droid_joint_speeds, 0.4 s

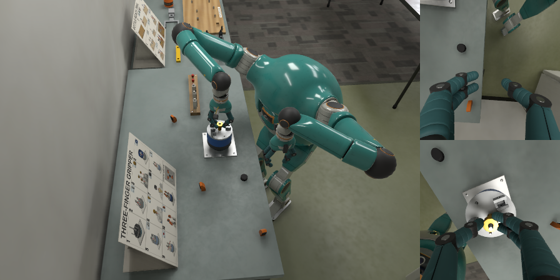R joints 149 68 -94 127 118 -79 140, 377 -103 147, -1 0 -100, 57 -82 0, 16, tips 0 -19 145, 12 11 146, -12 19 147. L joints 135 87 -73 133 -61 94 -137, 358 199 172, 0 0 -100, -82 57 0, 40, tips 0 29 145, 12 -28 147, -12 -28 146. Torso joints 333. Base. Camera 1030 564 1153, -43 -48 -77, -75 66 0

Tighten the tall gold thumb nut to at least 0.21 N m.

[0.00, 0.00, 0.00, 0.00, 0.01, 0.00, 0.06, 0.99, 0.000, -0.004, 0.002, 0.000, 0.004, -0.001, 0.000, 0.000, 0.000, 0.00, 0.00, 0.00, 0.00, 0.00, 0.00, 0.00, 0.68, 0.000, 0.000, 0.000, 0.000, 0.000, 0.000, 0.000, 0.000, 0.000, 0.000, 0.000, 0.000, 0.000]
